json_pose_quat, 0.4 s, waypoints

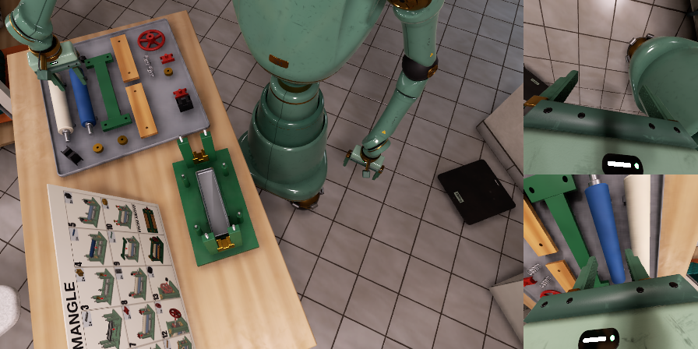R 461 -496 948, 0 -1 -100, 78 -63 0, 50. L 75 344 521, 1 0 -100, 0 -100 0, 110. Base. Camera 779 291 1765, -37 -20 -91, -48 88 1
{"right": {"position": [0.461, -0.496, 0.948], "rotation": [0.004, 0.902, 0.433, -0.003], "gripper": 0.050}, "left": {"position": [0.075, 0.344, 0.521], "rotation": [0.002, -1.000, 0.000, -0.004], "gripper": 0.110}, "base": [0.000, 0.000, 0.000]}

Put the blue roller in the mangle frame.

{"right": {"position": [0.461, -0.496, 0.888], "rotation": [0.002, 0.902, 0.432, 0.002]}}
